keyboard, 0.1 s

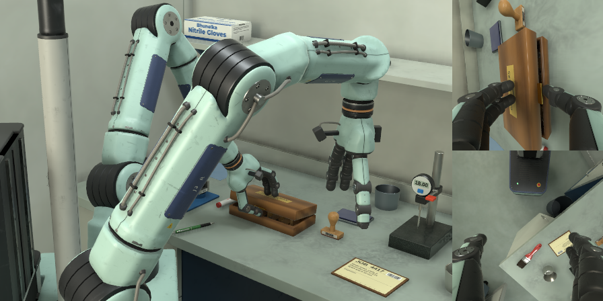R 258 516 1198, 0 100 0, -10 0 100, 152, tips 0 -92 177, 15 90 178, -15 90 178. L 125 765 1755, 51 79 35, -50 60 -62, 52, tips 0 39 177, 15 -35 178, -15 -36 178. Camera 1703, 1 33 94, 100 -2 0

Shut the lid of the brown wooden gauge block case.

L> a2 f5 s2 i1 l1 x1 thumb 0 -1 -1
